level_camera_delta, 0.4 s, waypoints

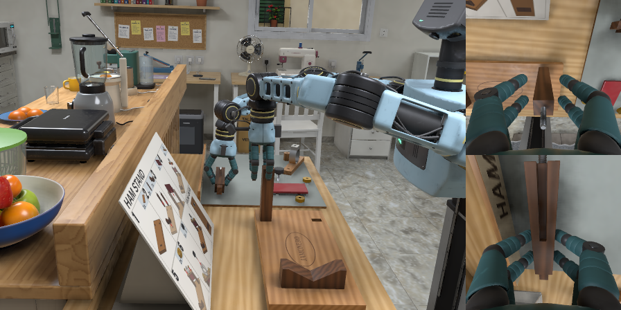R -25 526 1315, -8 99 -9, 100 8 1, 23, tips 19 -19 130, 19 20 131, -19 20 130, -19 -19 130. L 84 403 1076, 2 100 0, -3 0 100, 45, tips 19 31 131, 19 -31 131, -19 -31 131, -19 31 131. Base. Camera 573, 1 32 95, 100 -3 0

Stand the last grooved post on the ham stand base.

R499454498500500500485t500521491i500465481m500467481r500532482 L500500500500500500501t500500500i500500500m500500500r500501500 B500500500
